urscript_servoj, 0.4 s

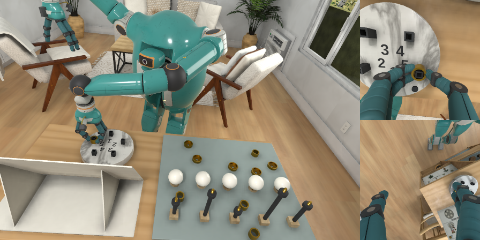R joints -21 134 46 106 131 -87 -53, 353 -305 325, 0 0 -100, 0 100 0, 126, tips 0 -75 146, 12 74 147, -12 74 147. L joints 91 15 -76 59 -94 84 -1, 509 -50 48, 0 0 -100, 46 -89 0, 19, tips 0 18 144, 12 -18 146, -12 -18 146. Torso joints 486. Base. Camera 932 464 646, -74 -28 -62, -42 90 10
servoj([-0.3656, 2.3405, 0.8028, 1.8430, 2.2847, -1.5204, -0.9318]) # right
rq_move(0) # right
set_thumb([0.000, -0.075, 0.146]) # right
set_index([0.012, 0.074, 0.147]) # right
set_middle([-0.012, 0.074, 0.147]) # right
servoj([1.5807, 0.2689, -1.3307, 1.0358, -1.6441, 1.4584, -0.0174]) # left
rq_move(217) # left
set_thumb([0.000, 0.018, 0.144]) # left
set_index([0.012, -0.018, 0.146]) # left
set_middle([-0.012, -0.018, 0.146]) # left
set_torso([0.486])
set_base([0.000, 0.000, 0.0000])

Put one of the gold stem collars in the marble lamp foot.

servoj([-0.3637, 2.3395, 0.8033, 1.8441, 2.2845, -1.5214, -0.9306]) # right
servoj([1.5914, 0.2827, -1.3240, 1.0552, -1.6370, 1.4702, -0.0094]) # left
rq_move(204) # left
set_thumb([0.000, 0.022, 0.145]) # left
set_index([0.012, -0.022, 0.146]) # left
set_middle([-0.012, -0.022, 0.146]) # left
